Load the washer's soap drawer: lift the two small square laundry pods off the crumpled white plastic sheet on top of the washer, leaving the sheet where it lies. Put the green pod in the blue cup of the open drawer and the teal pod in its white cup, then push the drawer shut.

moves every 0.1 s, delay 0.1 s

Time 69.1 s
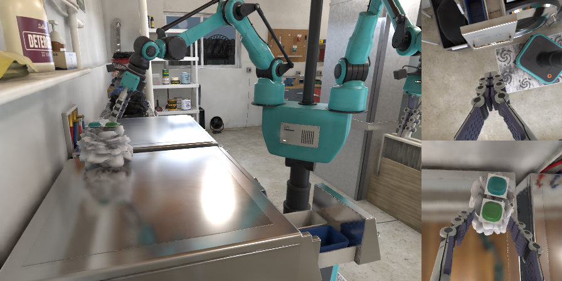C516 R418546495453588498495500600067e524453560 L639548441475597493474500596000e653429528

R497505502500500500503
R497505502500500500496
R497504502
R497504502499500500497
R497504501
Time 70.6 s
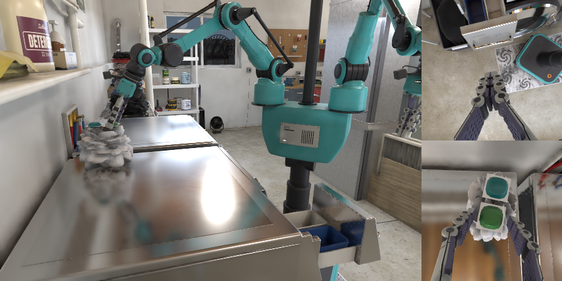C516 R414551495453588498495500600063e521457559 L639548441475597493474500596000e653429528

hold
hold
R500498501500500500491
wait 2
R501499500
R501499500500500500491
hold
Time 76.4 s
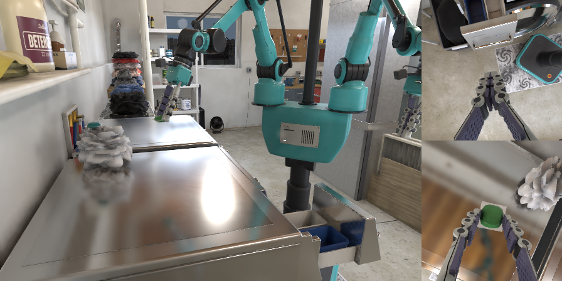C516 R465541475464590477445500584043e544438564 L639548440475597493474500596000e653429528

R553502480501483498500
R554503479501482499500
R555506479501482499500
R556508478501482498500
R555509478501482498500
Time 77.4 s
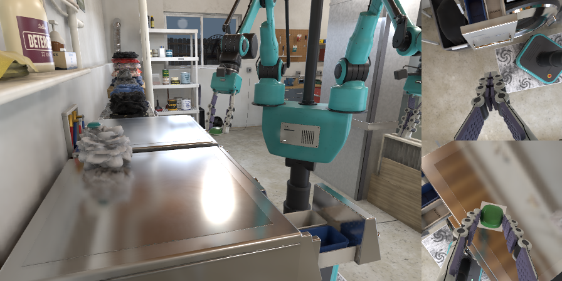C516 R509547457481592467412500548043e556436560 L639548440475597493474500596000e653429528

R553512478501482499500
R552513478502482499500
R550514478502482499500
R549515478502483499500
R547517479501483499500
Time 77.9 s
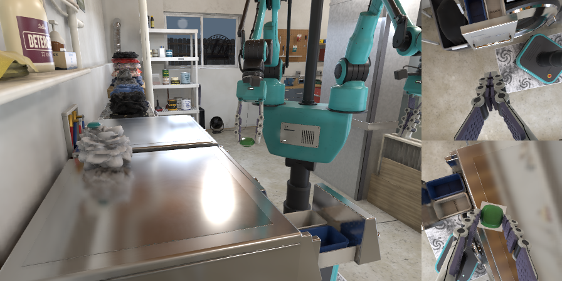C516 R531553447491594466403500524043e560440553 L639548440475597493474500596000e653429528

R546518480501483499500
R544520482501484499500
R542521483501484499500
R539522483501485500500
R536523483501485500500
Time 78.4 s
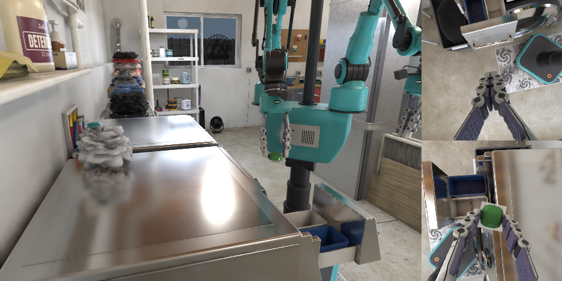C516 R549562438500594466400500501043e564445545 L639548440475597493474500596000e653429528

R534524482501486500500
R531526483501487500500
R528527484501488500500
R524527486501488500500
R521526488501490500500
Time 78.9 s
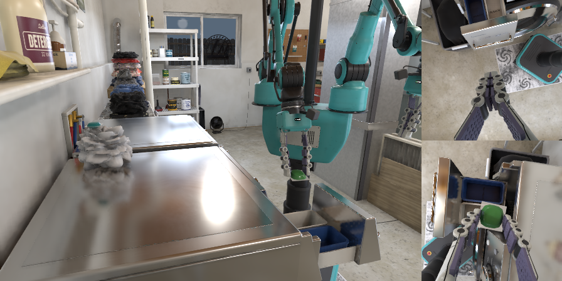C516 R562573430505595469402500482043e568454535 L639548440475597493474500596000e653428528

R517525490500493500500
R514524491500496499500
R511523492
R508520493
R505518494
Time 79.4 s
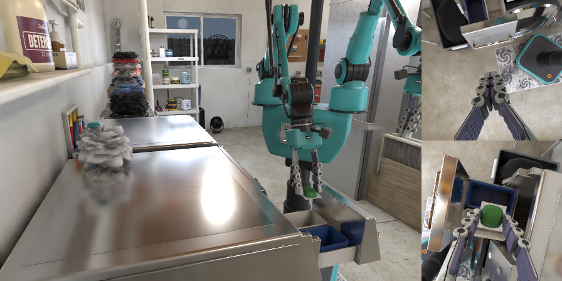C516 R569584426508595470403500474043e569464528 L639548440475597493474500596000e653428528

R504514496
R503511497
R502507499
R501504500
hold
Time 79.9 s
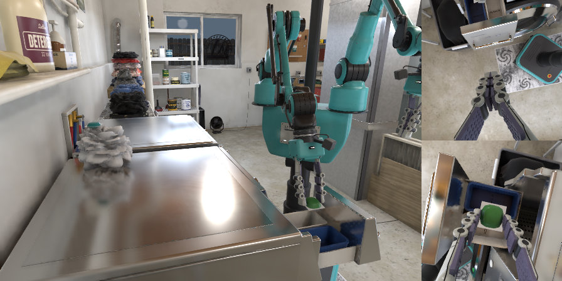C516 R570590424508595470403500474043e570469525 L639548440475597493474500596000e653428528

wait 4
R499499502
hold
R498498502
R499498501
hold
hold
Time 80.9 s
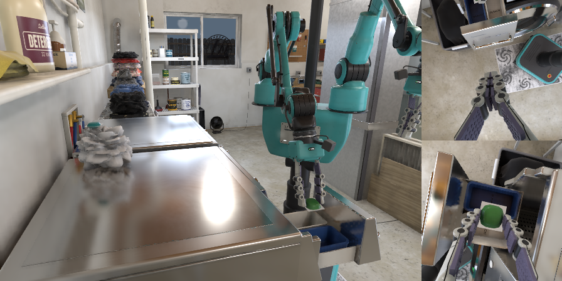C516 R570590424509595470403500474043e570470525 L639548440475597493474500596000e653428528

R500500501
R500501500
R500505500
R500508499
R500512498
R500514496
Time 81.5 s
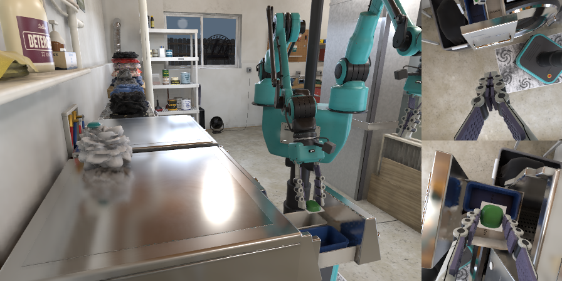C516 R570592423508595470403500474043e570472524 L639548440475597493474500596000e653428528

R501517496
R502519496
R503521495
R502522494
R502522493
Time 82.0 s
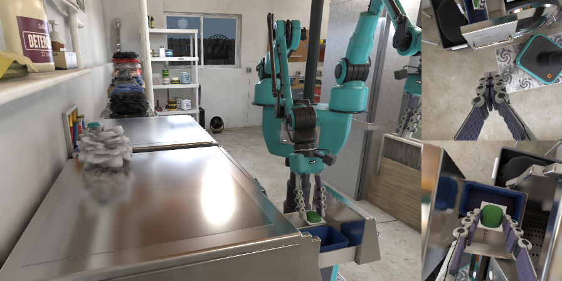C516 R571600421509595470403500474043e570478521 L639548440475597493474500596000e653428528

R502522493
R502522494
R502521494
R501519495
R500517495
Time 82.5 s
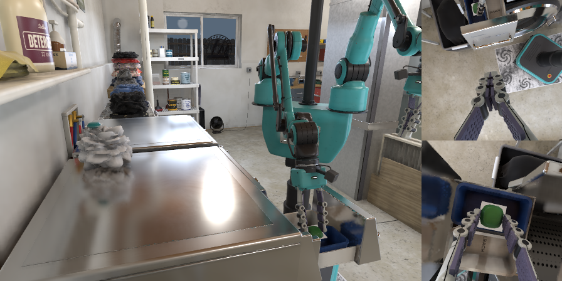C516 R572610418509595470403500474043e571488517 L639548440475597493474500596000e653428528

R500515496
R500513497
R500509499
R500506500
hold
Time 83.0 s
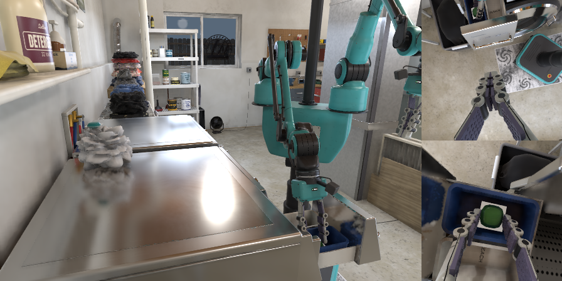C516 R572617416509595470403500474043e571495516 L639548440475597493474500596000e653428528

hold
R500499501
hold
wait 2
R499499501
R499500501
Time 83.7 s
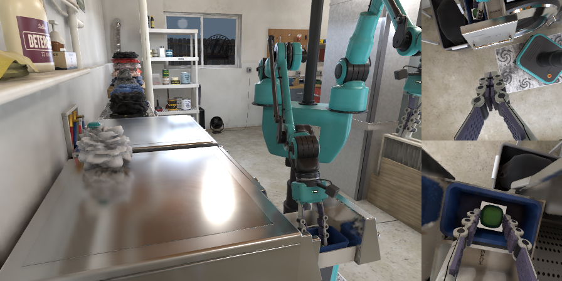C516 R572618415508595470403500474043e571496515 L639548440475597493474500596000e653428528

R500501501
hold
R501501502
R500501502
R499501501
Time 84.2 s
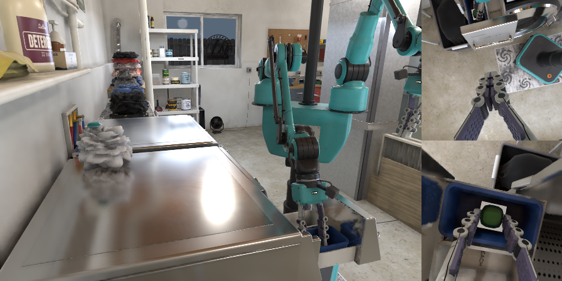C516 R572619415508595470403500474043e571497515 L639548440475597493474500596000e653428528

R499500501
hold
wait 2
R500499501
R500500501
R500501501
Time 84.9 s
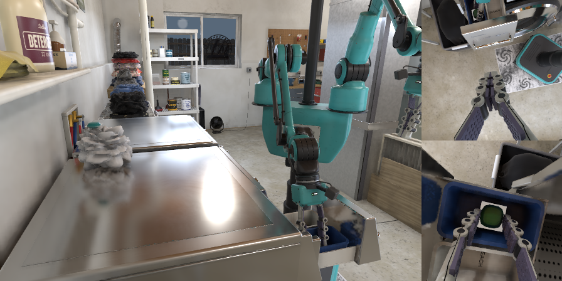C516 R572620415508595470403500474043e571498515 L639548440475597493474500596000e653428528

R500501502
R500501502
R500501502
R500501502
R500501502
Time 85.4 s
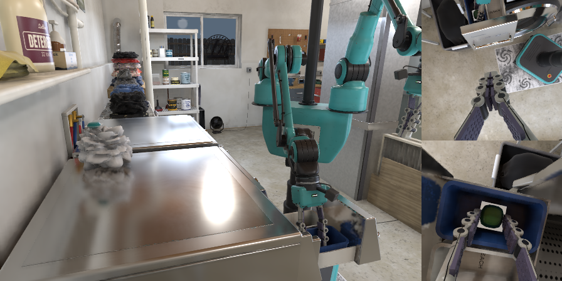C516 R572621416508595470403500474043e571499515 L639548440475597493474500596000e653428528

R500501501
R500498501
hold
hold
hold
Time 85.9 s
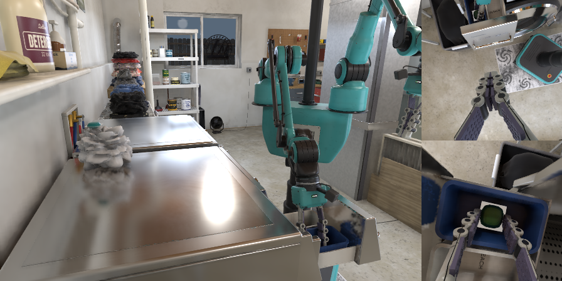C516 R573621416508595470403500474043e571499515 L639548440475597493474500596000e653428528

hold
hold
R499498501500500500515
hold
hold
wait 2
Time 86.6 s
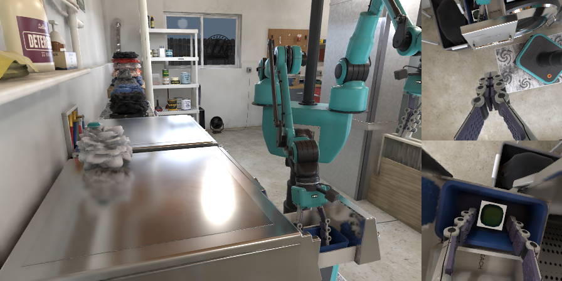C516 R572621415508595470403500474057e571499515 L639548440475597493474500596000e653428528

hold
R500498502
R500495503
R499491504
R498482506
R497474508
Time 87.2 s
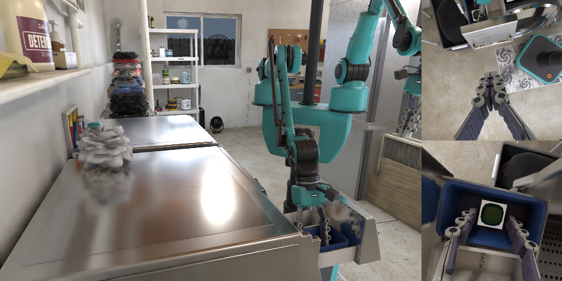C516 R572620416508595470403500474058e571498515 L639548440475597493474500596000e653428528

R496466510
R496461512
R496458514
R496457515
R497458514
